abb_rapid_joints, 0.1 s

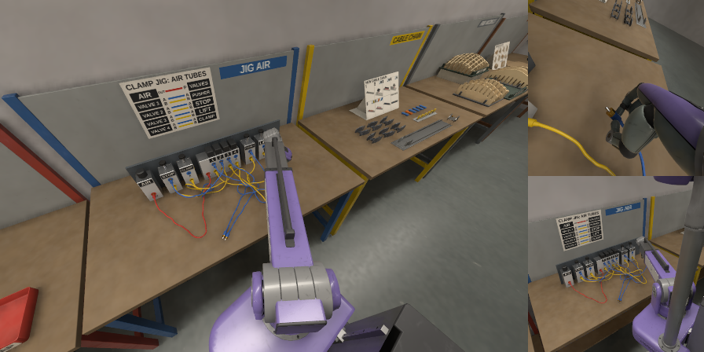R joints 38 86 153 -25 -74 90, 559 -480 106, 27 7 -96, -48 -85 -20, 0, tips 17 36 105, 19 58 104, 7 32 70, -8 29 64, -17 31 56. Torso joints 708. Base. Camera 16 117 838, 51 -45 -73, -66 -75 0
MoveAbsJ [38.3,86.4,152.8,-24.8,-73.7,90.5], vmax, fine, tool0;
g_MoveTo 0.0;
Set_thumb [17.0,35.7,104.5];
Set_index [18.9,57.9,103.9];
Set_middle [7.1,32.3,69.7];
Set_ring [-8.1,28.9,64.3];
Set_little [-16.7,30.7,55.8];
Set_torso [708.1];
Set_base [0.0,0.0,0.0];

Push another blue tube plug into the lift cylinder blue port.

MoveAbsJ [36.8,85.9,180.8,-21.9,-69.1,80.6], vmax, fine, tool0;
Set_thumb [19.8,52.9,93.4];
Set_index [22.6,42.5,93.3];
Set_middle [7.1,32.4,69.8];
Set_ring [-8.4,29.3,62.6];
Set_little [-16.2,30.6,56.6];
